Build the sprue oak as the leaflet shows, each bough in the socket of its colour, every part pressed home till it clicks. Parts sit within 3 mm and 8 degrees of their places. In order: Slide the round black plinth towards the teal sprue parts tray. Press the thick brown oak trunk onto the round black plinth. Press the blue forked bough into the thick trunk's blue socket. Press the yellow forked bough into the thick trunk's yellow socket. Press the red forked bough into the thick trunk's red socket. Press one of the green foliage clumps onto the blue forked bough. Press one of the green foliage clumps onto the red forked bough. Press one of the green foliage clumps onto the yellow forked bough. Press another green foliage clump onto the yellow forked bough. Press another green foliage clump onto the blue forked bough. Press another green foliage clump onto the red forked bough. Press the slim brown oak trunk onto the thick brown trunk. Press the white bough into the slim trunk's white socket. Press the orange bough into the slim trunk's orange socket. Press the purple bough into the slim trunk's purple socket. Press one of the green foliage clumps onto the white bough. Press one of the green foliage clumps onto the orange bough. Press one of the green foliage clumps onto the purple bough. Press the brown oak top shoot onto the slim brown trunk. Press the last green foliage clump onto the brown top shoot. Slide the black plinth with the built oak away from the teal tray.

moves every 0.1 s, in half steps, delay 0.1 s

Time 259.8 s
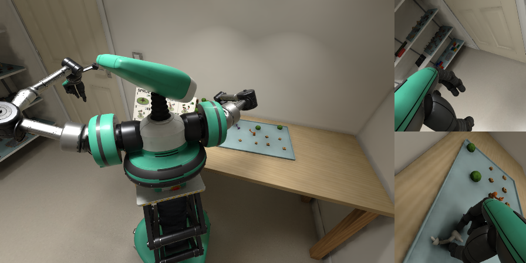C539 R568703530500600500594500467013t515527624i515567625m507543574r490540566l479539559e569620465 L349625470500600500575500434045t515484624i524424625m506423625r490460566l479461559e347592371

Rt500504500i500496500
Ri500496500
Rt500504500i500496500
Rt500504500i501495500
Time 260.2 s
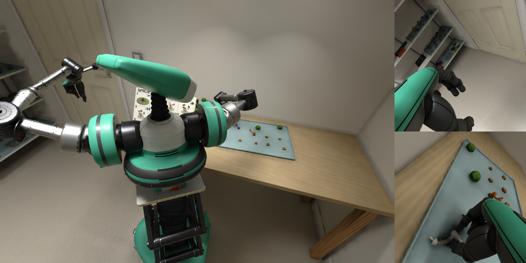C539 R568703529500600500594500467005t515532624i515563625m507543574r490540566l479539559e569620465 L349625470500600500575500434045t515484624i524424625m506423625r490460566l479461559e347592371

Rt500504500i501495500
Rt500504500i501495500
Rt500501500i500498500
Rt500504499i500494498m500500499r500500499
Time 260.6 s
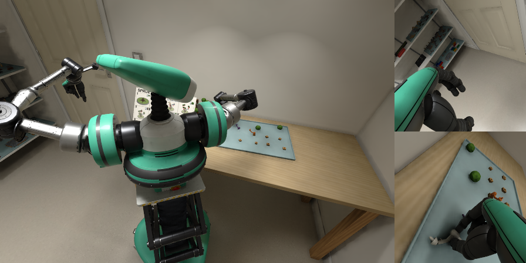C539 R568703529500600500594500466002t515535625i516560626m507543574r490540566l479539559e569620465 L349625470500600500575500434045t515484624i524424625m506423625r490460566l479461559e347592371

Rt501509497i502490496m500500497r500500497l501500497
Ri502490496
Rt501510497i502489497m500500497r500500497
Rt501510497i501490497m500500497r500500497l501500497
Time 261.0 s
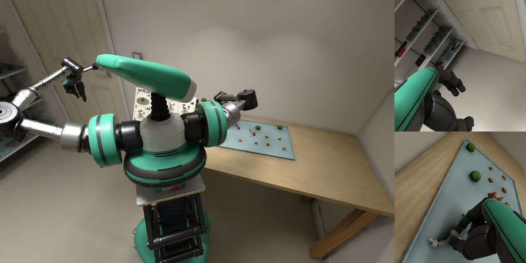C539 R568703529500600500594500467000t515536624i516559625m507543572r490540563l479539557e569620465 L349625470500600500575500434045t515484624i524424625m506423625r490460566l479461559e347592371

Rm500500497r500500497
R501492502500498500500m500500497r500500497l500500498
R503476500500494500500m500500497r500500497l500500498
R521468494500482500500
